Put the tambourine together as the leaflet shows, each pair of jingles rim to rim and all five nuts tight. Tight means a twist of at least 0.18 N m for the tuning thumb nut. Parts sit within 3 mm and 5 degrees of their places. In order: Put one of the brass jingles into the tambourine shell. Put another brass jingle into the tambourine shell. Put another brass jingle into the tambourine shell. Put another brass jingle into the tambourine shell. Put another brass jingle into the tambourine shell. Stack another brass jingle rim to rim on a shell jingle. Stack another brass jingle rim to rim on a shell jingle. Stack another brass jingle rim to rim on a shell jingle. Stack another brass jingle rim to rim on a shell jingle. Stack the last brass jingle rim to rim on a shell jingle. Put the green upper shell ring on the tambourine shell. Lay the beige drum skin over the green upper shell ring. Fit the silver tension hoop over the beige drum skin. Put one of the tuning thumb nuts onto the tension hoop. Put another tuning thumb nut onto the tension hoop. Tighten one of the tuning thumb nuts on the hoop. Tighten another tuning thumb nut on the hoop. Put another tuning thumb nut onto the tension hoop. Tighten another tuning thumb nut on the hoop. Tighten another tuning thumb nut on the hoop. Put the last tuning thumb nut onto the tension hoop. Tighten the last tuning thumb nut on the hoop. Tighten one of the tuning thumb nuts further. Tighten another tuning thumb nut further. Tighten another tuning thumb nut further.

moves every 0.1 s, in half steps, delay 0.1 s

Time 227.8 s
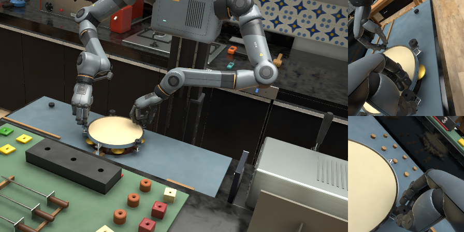C529 R438682551501600501485501401018t516529623i525563625m506563624r487542557e420620661 L494685567501600501597498523031t517477623i526430625m506430625r487460566e606626578

R501498498501586503500t501504499i500498499m500499499 L500498496497400503500t500495500i499506500m500505500
R501498498501564503500t500499500i500501500m500501500r500499500 L499498497495426502500i499506500m500505500
R502500496501520503500i500501500m500501500r500499500 L499498497496476500500t500496500i499506499m500505500
R503500499499474502500t500498500i500502500m500502500e475482511 L498500499498530499500t500501500m500505500
R502500501500436500500t500498500i500502500m500502500 L500500500500574500500t501496499m500501499
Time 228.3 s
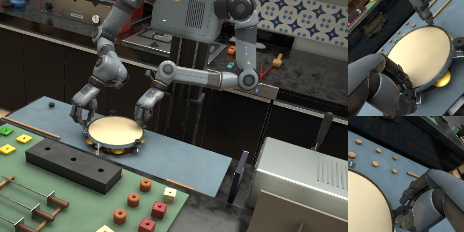C529 R438682550500600500432500426021t516527623i525564625m506565625r487541557e435632658 L495684567500600500561500579022t517475624i525437625m506436625r487460566e599639600

R500502500500410500500t500496500i500505500m500504500r500500501 L499500502502602501500t500492498i500503499m500501499r500500498
R500502500500402500500t501497500i501506500m500505500r500499505 L499500502502612501500t501489498i500504499m500502499r500500497e537416363
R499500502499404497500m500504500r500499505 L502498501502612501500t500491498m500503499
R497500501500410496500i500502500r500499506 L501496498502602501500t499491498i500504499m500505498r500500497
R496500500499418497500r500500505 L499496497504594500500r500500497
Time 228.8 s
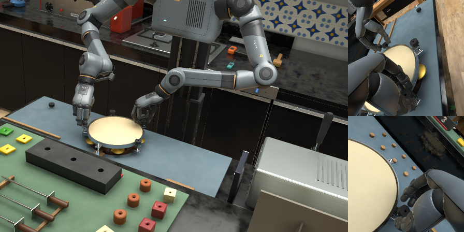C529 R439683551499600500501500400030t517524623i526571625m506571625r487540561e417616660 L495685567501600499600499506017t518471623i525439624m506436624r487460564e607622574

R495500502501422498500r500500504 L501496498504590500500
R492500503501426498500 L501496498503586499500r500500497e436436438
R493498501501428498500m500499500 L499496497502584501500
R498496499501424498500 L499496497504588502500
R503496499501412498500 L498496499503600499500r500499498
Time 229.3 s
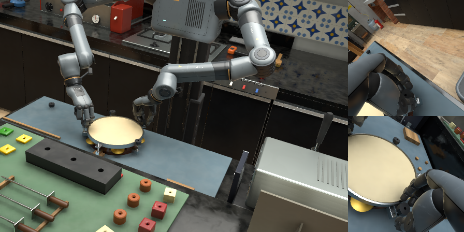C529 R438683551499600500568501427031t517523623i526571625m506571625r487540566e405596646 L496685567501600499571499430017t518472623i525440624m506437624r487460559e592602552

R502498496500400496500 L498496499503612499500
R502498496502394496500 L499496497503618499500
R502498496501394498500 L499496497503618499500t499491498r500499499e390486505
R503498499501396498500 L498496499501618498500
R502496501503402499500t500503500i500495500m500497500 L498494499501612498500t499494499i500503500m500503499
